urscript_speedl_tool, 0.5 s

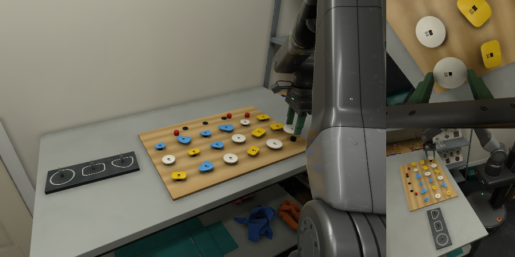R 343 446 739, 0 100 0, -7 -1 100, 57. Base. Camera 519, -1 52 85, 100 2 0

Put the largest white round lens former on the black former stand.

speedl(in_tool([0.033, -0.005, -0.011, 0.00, 0.00, 0.00]), a=5)
rq_move(132)
set_base([0.000, 0.000, 0.000])
